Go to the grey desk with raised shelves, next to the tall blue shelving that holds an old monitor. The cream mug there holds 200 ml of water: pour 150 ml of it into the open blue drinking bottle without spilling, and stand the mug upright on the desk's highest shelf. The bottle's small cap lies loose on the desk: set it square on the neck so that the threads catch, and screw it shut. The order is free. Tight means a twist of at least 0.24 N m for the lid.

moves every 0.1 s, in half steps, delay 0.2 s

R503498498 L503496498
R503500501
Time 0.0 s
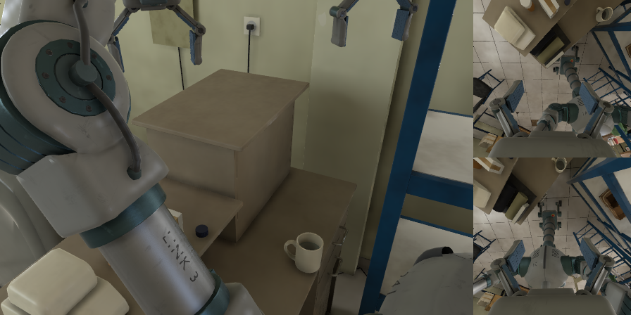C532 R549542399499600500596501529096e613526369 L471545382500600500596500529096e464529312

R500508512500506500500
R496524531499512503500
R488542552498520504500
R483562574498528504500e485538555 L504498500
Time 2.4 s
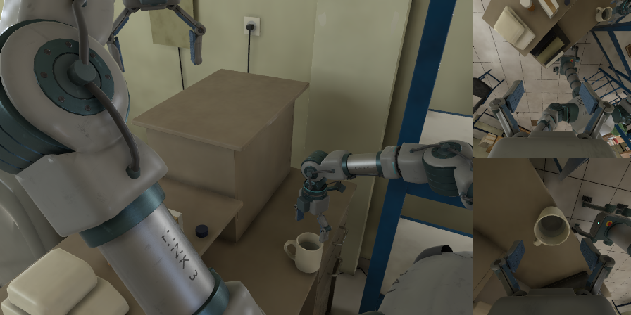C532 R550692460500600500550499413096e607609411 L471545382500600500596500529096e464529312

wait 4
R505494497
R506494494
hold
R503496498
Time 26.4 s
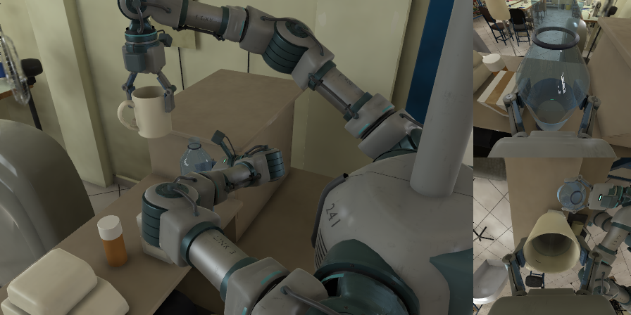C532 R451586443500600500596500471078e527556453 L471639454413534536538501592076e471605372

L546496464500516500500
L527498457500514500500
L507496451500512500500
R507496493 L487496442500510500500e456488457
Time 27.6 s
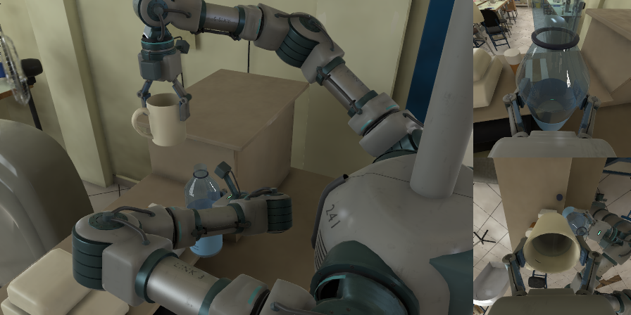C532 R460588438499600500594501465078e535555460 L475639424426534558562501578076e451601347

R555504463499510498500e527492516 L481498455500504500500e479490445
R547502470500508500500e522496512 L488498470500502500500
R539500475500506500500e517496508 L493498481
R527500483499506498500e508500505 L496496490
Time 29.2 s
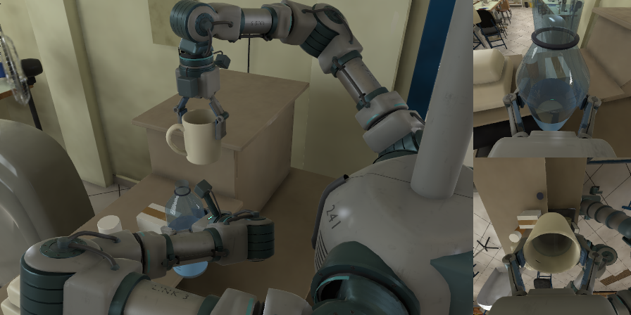C532 R480593426500600500589500454078e547552466 L467639409430535563567501574076e444597331

R500492496
hold
R502494496
hold
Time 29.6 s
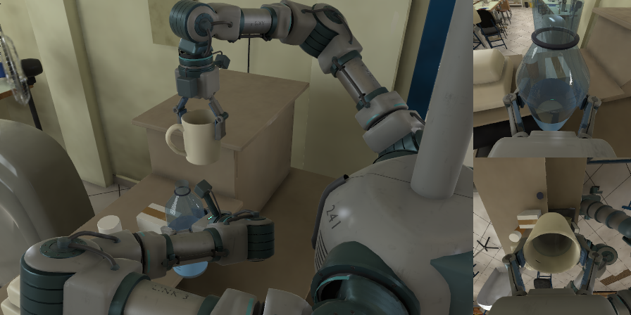C532 R479592425500600500589500454078e546552466 L467639409430535563567501574076e444597331

R501494494
R498490489498500501500
R494488480497500502500
R492486472497500502500
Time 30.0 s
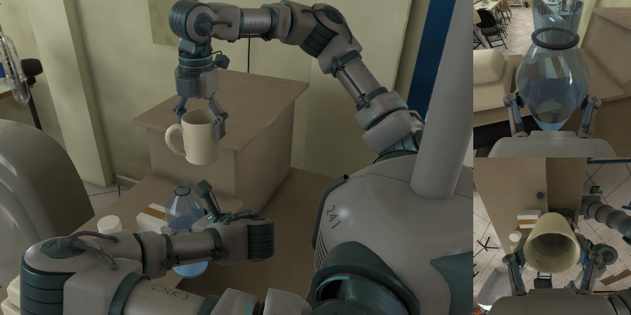C532 R479592425500600500589500454078e546552466 L467639409430535563567501574076e444597331

R486484464495500503500
R481484455492500505500
R479484447490500506500
R475486442488500507500
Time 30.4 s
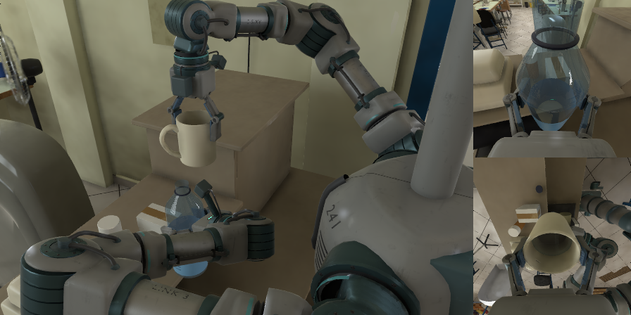C532 R477591420499600497589500454078e544551464 L468639409430535563567501574076e444597331

R473490442486500509500
R473494442485500510500e476504484
R475498445485500510500e480506487
R478502450484500508500e481512493
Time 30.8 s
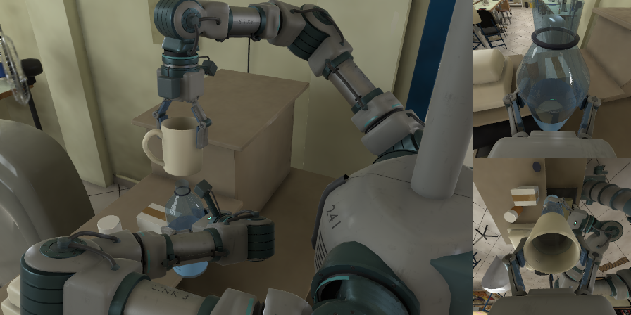C532 R472589410494599489589500454078e538552460 L467639409430535563567501574076e444597331

R482508457482500509500e485518502
R485512462483500511500
R488518470483500511500
R491522475482500509500
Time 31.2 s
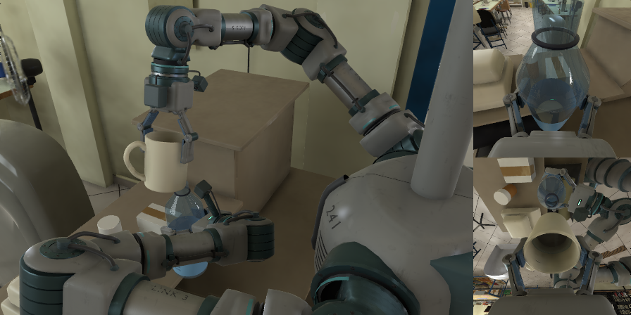C532 R465591397488596476589500454078e534553458 L467639409430535563567500574076e444597331

R494522483482500509500
R497522488482500509500
R500522493483500511500
R503522498485500510500
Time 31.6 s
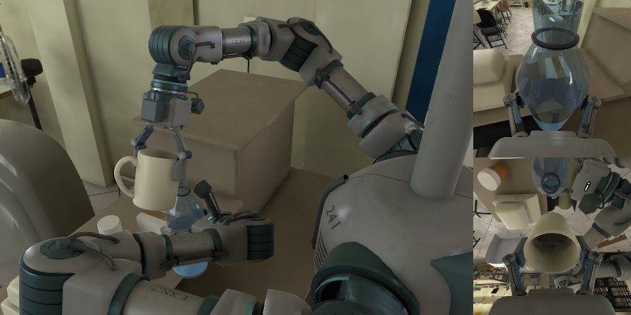C532 R462596392481591464589500454078e533559462 L467639409430535563567500574076e444597331

R507522503485500507500
R508520505487500506500
R507518507490500506500
R509514506490500506500
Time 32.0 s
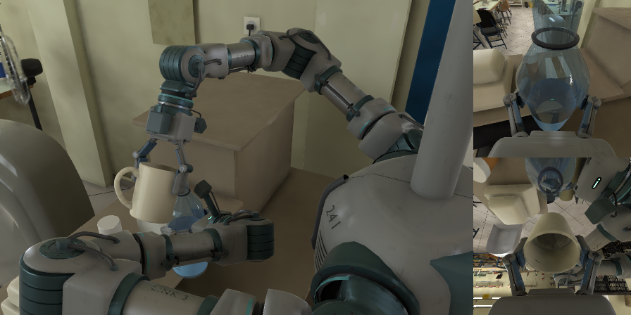C532 R462602391476585453589500454078e535566468 L467639409430535563567500574076e444597331

R508508505492498505500
R505506504495498503500
R503502501496500500500
R503500498
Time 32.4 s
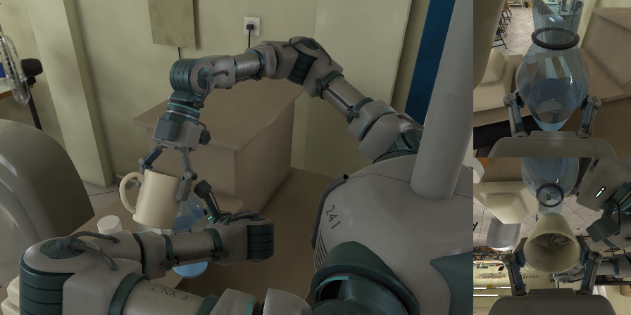C532 R463606392472580447589500454078e538571473 L467639409430535563567500574076e444597331

R503498498498500501500
hold
hold
hold
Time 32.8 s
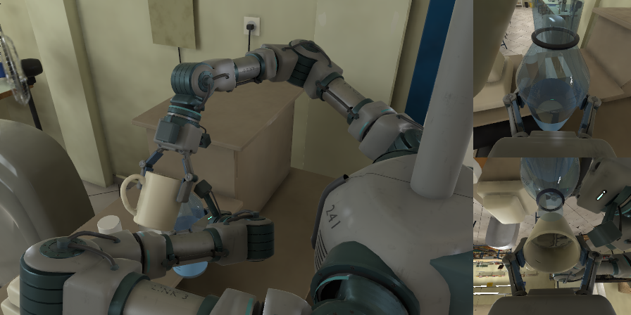C532 R463608393472579446589500454078e539573474 L467639409430535563567501574076e444597331

hold
hold
hold
R503496498
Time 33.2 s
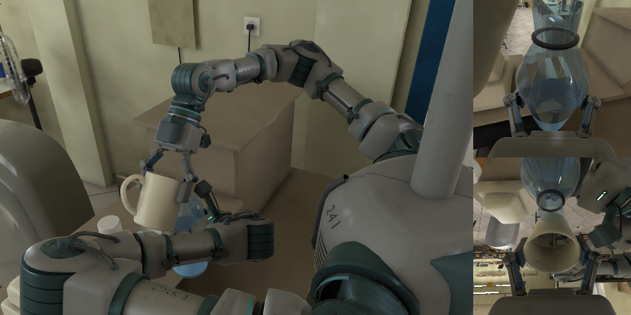C532 R463608393472579446589500454078e539573474 L467639409430535563567501574076e444597331

R503498498
hold
R502498499
hold
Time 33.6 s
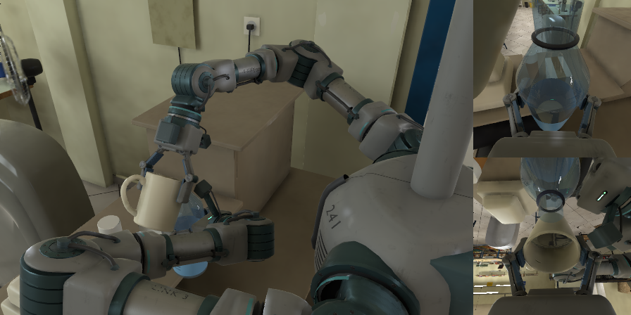C532 R463608393472579446589500454078e539573474 L467639409430535563567501574076e444597331

R503498498
hold
R504496500
R504496500
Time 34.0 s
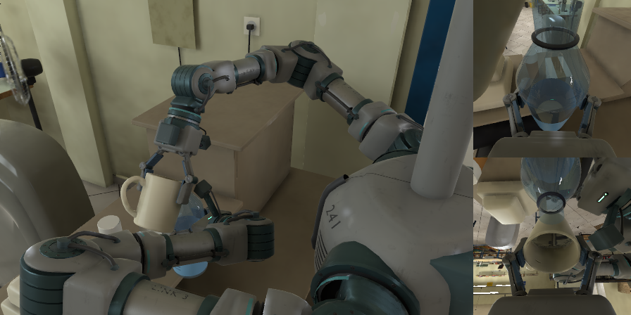C532 R463609393472579446589500454078e538573474 L467639409430535563567501574076e444597331

R503498498
R502498499
R502498499
R503494498
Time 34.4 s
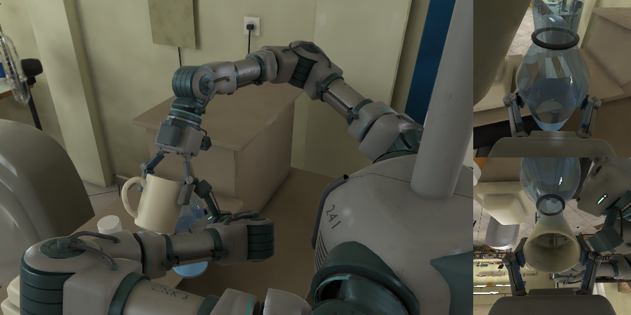C532 R463609393472579446589500454078e539574474 L467639409430535563567501574076e444597331

hold
hold
hold
hold
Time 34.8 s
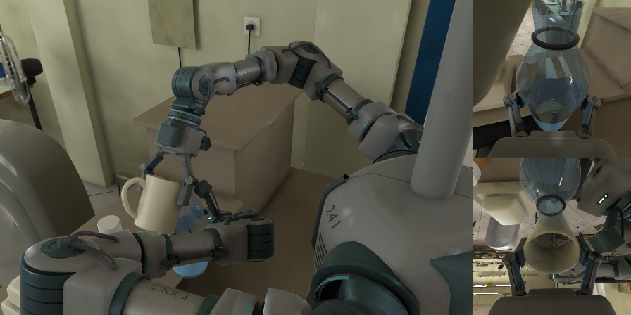C532 R463610393472579446589500454078e539574474 L467639409430535563567501574076e444597331

hold
hold
R502494499498500501500
R502494499497500502500
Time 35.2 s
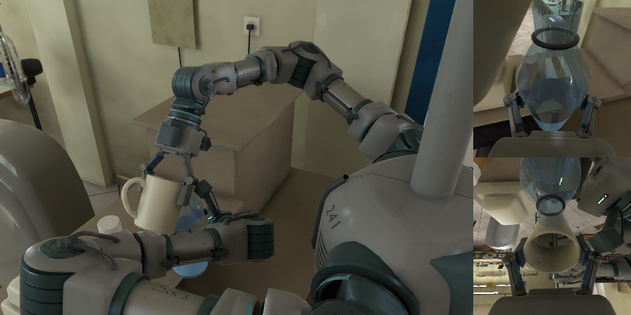C532 R463609393472579446589500454078e539574474 L467639409430535563567501574076e444597331

R504494500495500503500
R506494501496500505500
R506492501493500504500
R506492501492500505500
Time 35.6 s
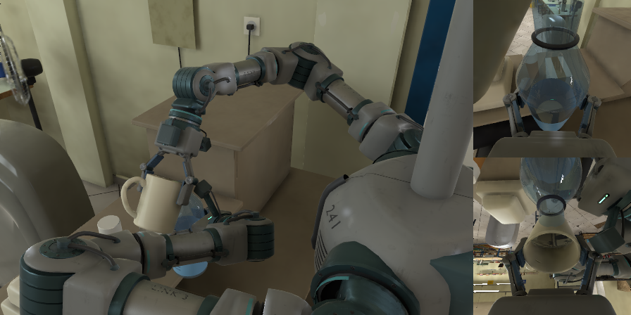C532 R463609393471578444589500454078e539575475 L467639409430535563567501574076e444597331

R504494502492500505500
R504494502493502504500
R506492501492500503500
R506492501490500504500
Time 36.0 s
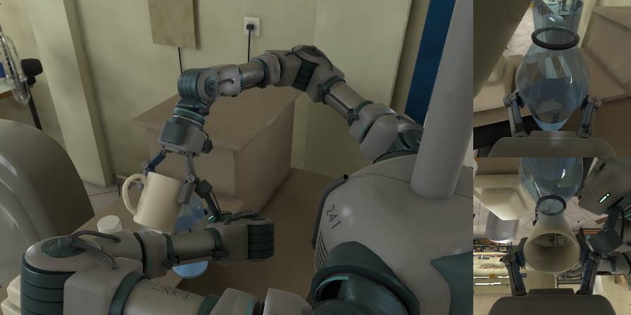C532 R463609393468574440589501454078e541577477 L468639409430535562567502574076e444597331

R504494500492500505500
R503494501492500505500
R503494501493500504500
R504494502493500504500
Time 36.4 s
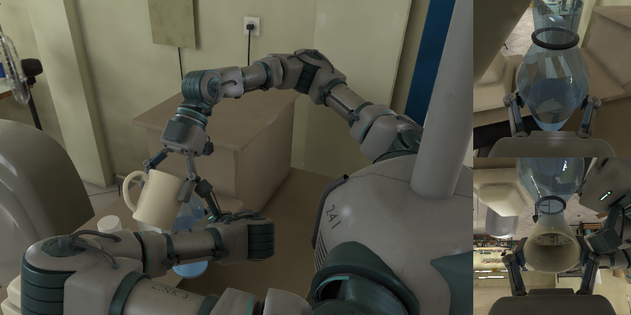C532 R463608394466569436589500454078e543580479 L468639409430535562567502574076e444597331

R506494501492500505500
R506494501492500505500
R504494500492500503500
R504496500494500502500
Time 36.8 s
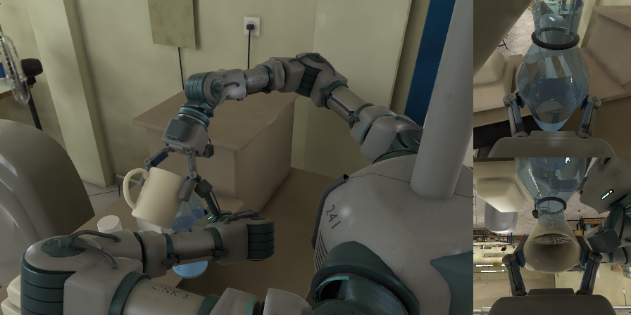C532 R463607394464564432589501453078e545583481 L467639409430535562567502574076e444597331

R504496500495500503500
R504496500495500503500
hold
R504496500497500502500
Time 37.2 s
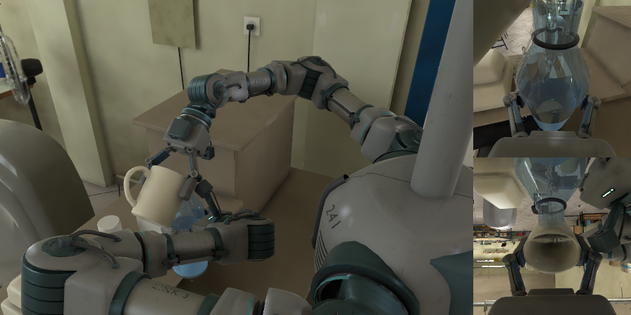C532 R464607394463560429589500454078e546585482 L468639409430535562567502574076e444597331

R504496500495500503500
R504496500495500503500
R504496500497500502500
R504496500496500500500
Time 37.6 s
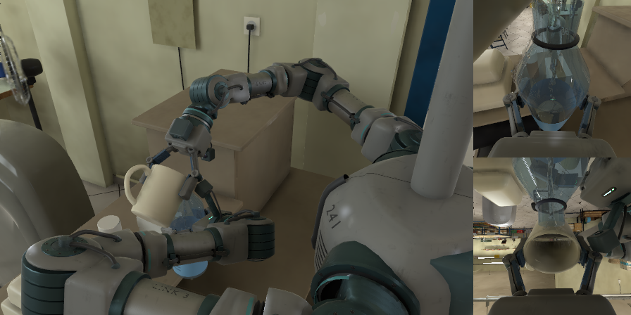C532 R464606395461557427589501453078e547587483 L468640409430535562567502574076e444597331

R504496500496500500500
R504498500497500502500
R504496500495500503500
hold
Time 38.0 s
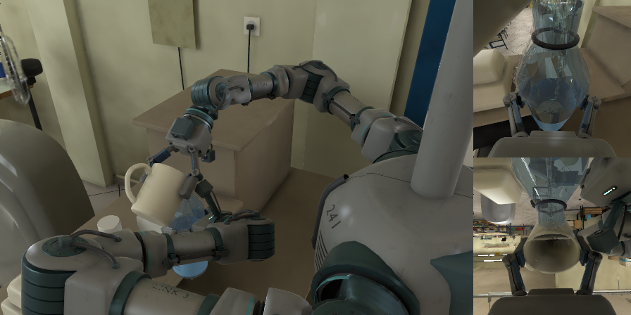C532 R464606395461554426588500453078e548588483 L468639409430535562567502574076e444597331

R504496500497500502500
R504496500495500503500
hold
R504498500497500502500
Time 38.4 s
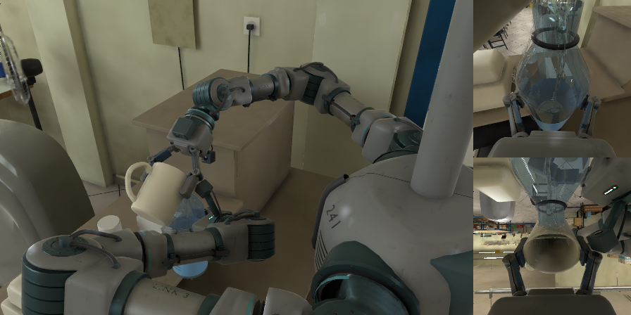C532 R464606395460551424588500453078e549590484 L468639409430535562567502574076e444597331

R504498500497500502500
R504498500496500500500
R504498500494500502500
hold
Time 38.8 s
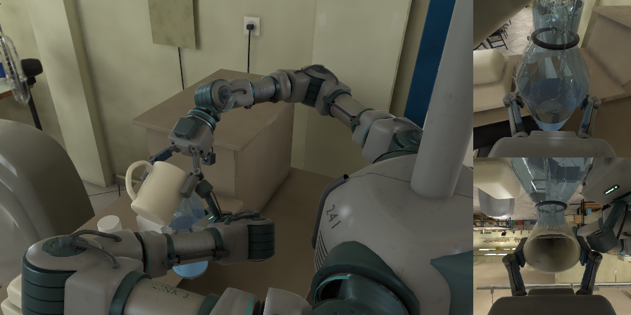C532 R464605395459548423588501453078e550592485 L468640409430535562567502574076e444597332

R504498500497500502500
R503496498497500502500
R503496498497500502500
R504498500495500503500
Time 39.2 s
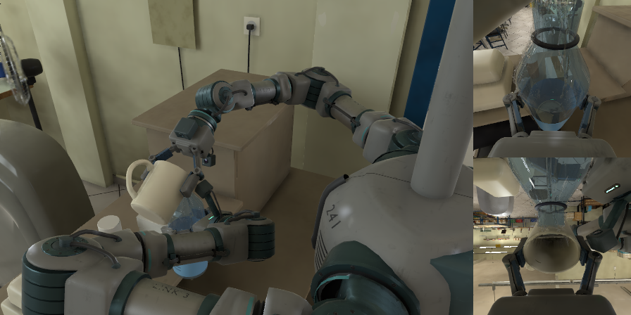C532 R464605396458546421588500453078e550593485 L468640409430535562567502574076e444597332

R504498500
R504498500497498502500
R504498500497498502500
R504498500496500500500
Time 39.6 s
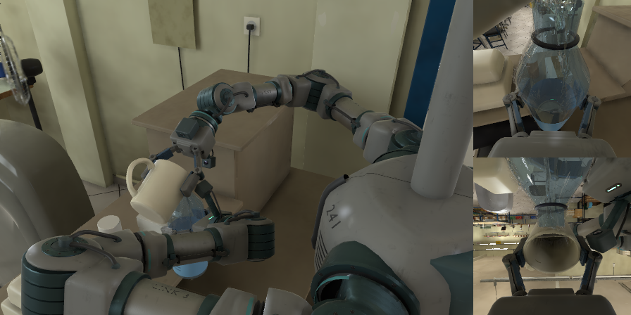C532 R464605396457542420588501453078e551595486 L468640409430535562567502574076e444597331

R504498500496500500500
R504498500495500503500
hold
R503498498497500502500
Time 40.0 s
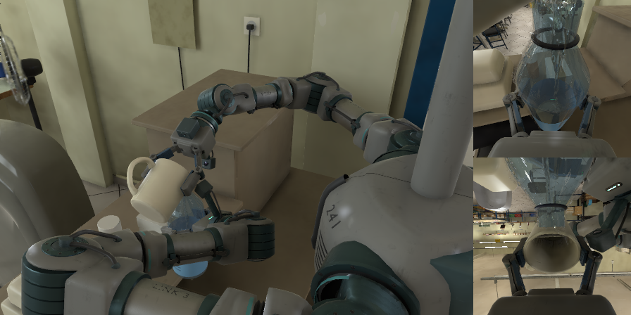C532 R464605396457540419589500454078e552597486 L468640409430535562567502574076e444597331

R503498498497500502500
R504498500497500502500
R504498500496500500500
R504498500494500502500
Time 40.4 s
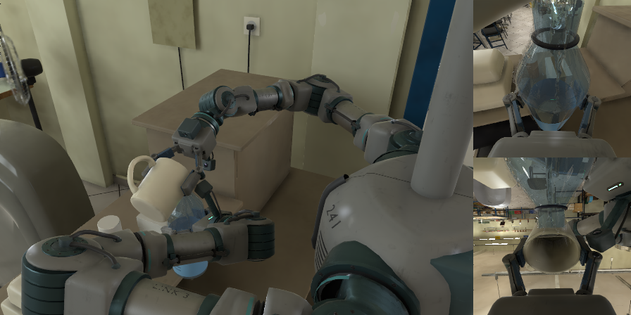C532 R464604396456536418589501454078e552599486 L468640409430535562567502574076e444597331

hold
R503500498497500502500
R503498498497500502500
R503498498497500502500
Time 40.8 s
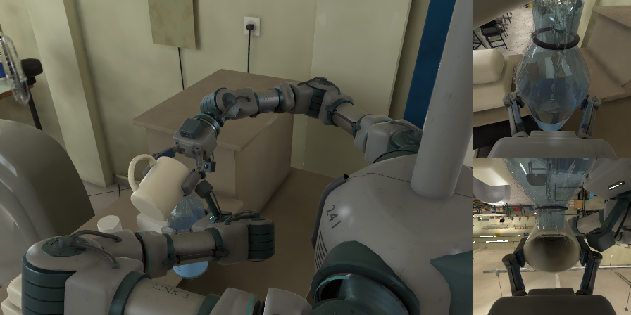C532 R465604397456533416588500453078e553601487 L468640409430535562567502574076e444597331

R504498500497500502500
R504500500497500502500
hold
hold
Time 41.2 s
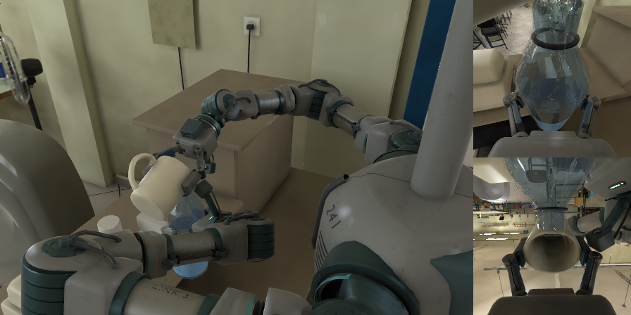C532 R465604397455530416588501453078e554603487 L468640409430535562567501574076e444597331

hold
hold
hold
hold
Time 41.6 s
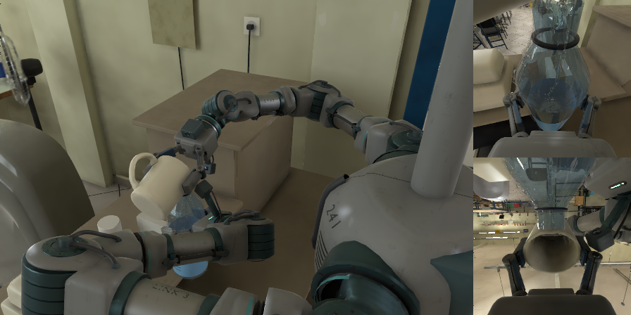C532 R465604397455529416588501453078e554603487 L468640409430535562567502574076e444597331

hold
hold
hold
hold
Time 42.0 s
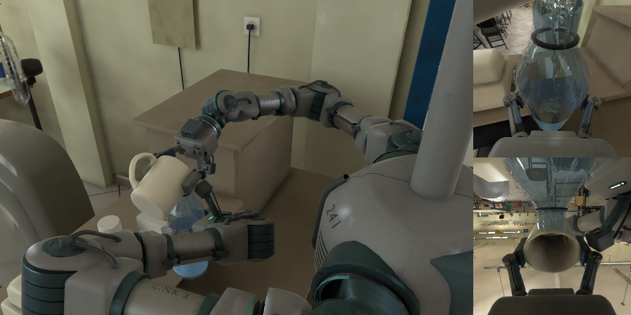C532 R465604397455529416588501453078e554603487 L468640409430535562567502574076e444597331

hold
hold
hold
hold
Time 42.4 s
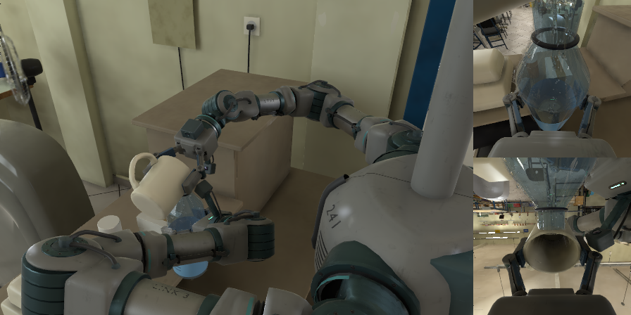C532 R465604397455529416588501453078e554603487 L468640409430535562567502574076e444597331

hold
hold
hold
hold
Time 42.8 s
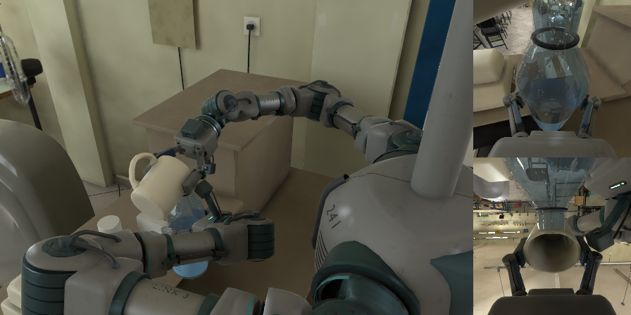C532 R465604397455529416588501453078e554603487 L468640409430535562567502574076e444597331

hold
hold
hold
hold
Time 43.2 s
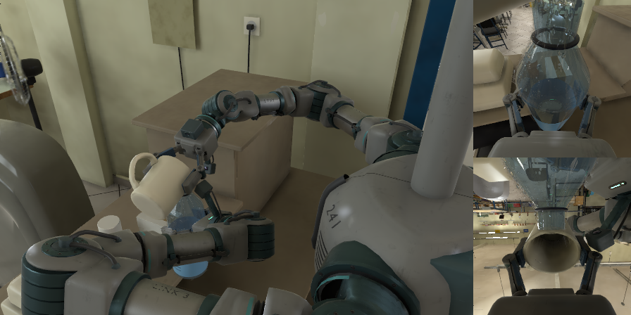C532 R465604397455529416588501453078e554603487 L468640409430535562567502574076e444597331

hold
hold
hold
hold
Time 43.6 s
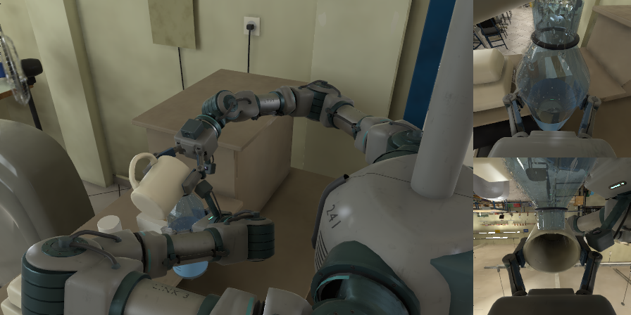C532 R465604397455529416588501453078e554603487 L468640409430535562567502574076e444597331

hold
hold
hold
hold
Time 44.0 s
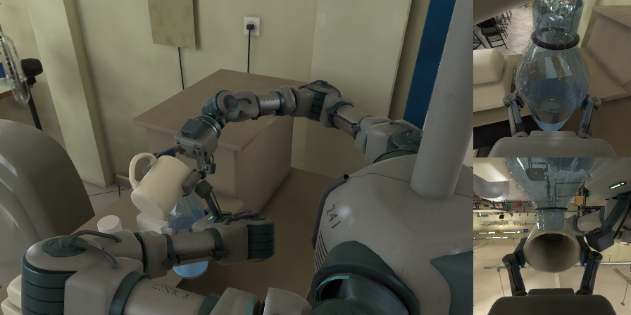C532 R465604397455529416588501453078e554603487 L468640409430535562567502574076e444597331

hold
hold
hold
hold
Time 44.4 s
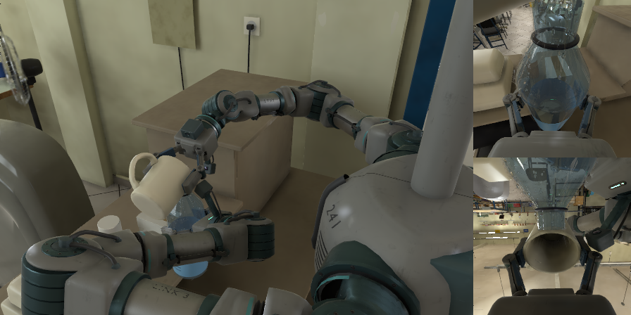C532 R465604397455529416588501453078e554603487 L468640409430535562567502574076e444597331

hold
hold
hold
hold
